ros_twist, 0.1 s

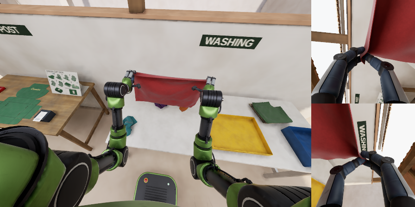R 655 -240 624, 97 -26 0, 0 0 100, 0, tips 0 -3 141, 12 3 144, -12 4 144. L 656 233 623, 100 -5 0, 0 0 -100, 0, tips 0 4 145, 12 -3 147, -12 -3 147. Base. Head 8 52. Camera 108 11 1046, 61 9 -79, 14 -99 0

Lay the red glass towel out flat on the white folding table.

right_twist: {linear: {x: 0.006, y: 0.003, z: -0.108}, angular: {x: 0.00, y: 0.00, z: 0.00}}
right_gripper: {position: 0.000}
right_thumb: {thumb_x: 0.000, thumb_y: 0.000, thumb_z: 0.000}
right_index: {index_x: 0.000, index_y: 0.000, index_z: 0.000}
right_middle: {middle_x: 0.000, middle_y: 0.000, middle_z: 0.000}
left_twist: {linear: {x: 0.006, y: 0.001, z: -0.108}, angular: {x: 0.00, y: 0.00, z: 0.00}}
left_gripper: {position: 0.000}
left_thumb: {thumb_x: 0.000, thumb_y: 0.000, thumb_z: 0.000}
left_index: {index_x: 0.000, index_y: 0.000, index_z: 0.000}
left_middle: {middle_x: 0.000, middle_y: 0.000, middle_z: 0.000}
cmd_vel: {linear: {x: 0.000, y: 0.000}, angular: {z: 0.00}}
head: {pan: 0.00, tilt: 0.00}
